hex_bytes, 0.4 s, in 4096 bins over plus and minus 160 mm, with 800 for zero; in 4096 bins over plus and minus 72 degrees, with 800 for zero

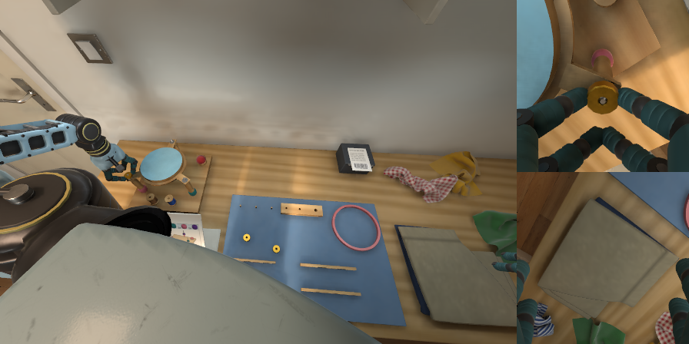R 542 436 6, 0 100 1, -52 -1 85, 112, tips 19 -66 131, 19 66 131, -19 66 131, -19 -66 131. L -470 578 371, -7 100 5, -63 0 -77, 18, tips 19 17 130, 19 -18 130, -19 -5 130, -19 5 130. Base. Head 29 57. Camera 719, 0 84 54, 100 0 0

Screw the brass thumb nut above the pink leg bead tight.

8008008008008008000008008008008008008008008008008008008008037C580082080096EF8180080080080D8047F4800800800800800800800800800800800
